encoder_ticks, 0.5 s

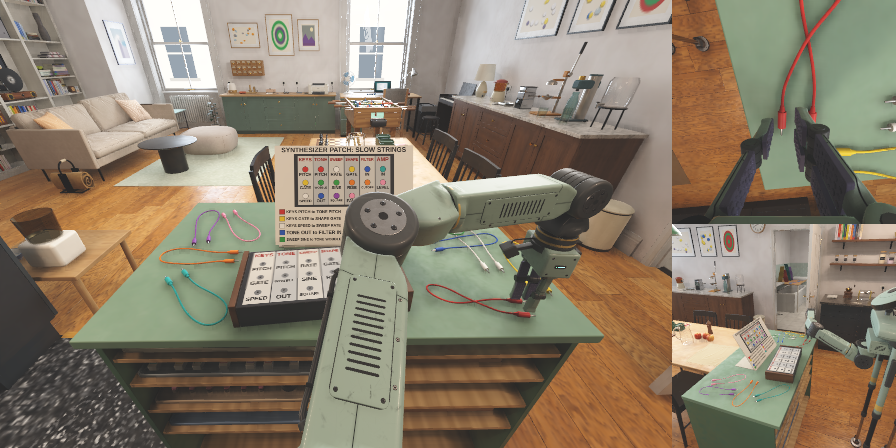R joints 5 111 95 75 68 89 -161, 657 -420 52, 0 -3 -100, 99 -14 0, 24. Torso joints 588. Base. Head -1 31. Camera 246 -2 491, 86 -2 -51, -2 -100 0
2106,3311,3133,2901,2820,3058,217,24,588,0,0,2048,2033,2401

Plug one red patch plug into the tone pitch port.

2089,3300,3138,2930,2827,3041,217,24,588,0,0,2048,2033,2401
